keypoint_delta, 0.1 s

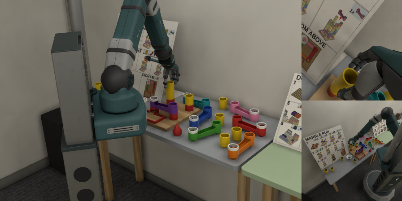R 52 724 1865, -13 99 9, 58 0 81, 56, tips 15 11 124, 21 82 125, 4 82 125. Base. Camera 855, -2 40 92, 100 6 0

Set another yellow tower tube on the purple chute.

R497487501497500496503500503t500499500i500500500m500500500 B500500500
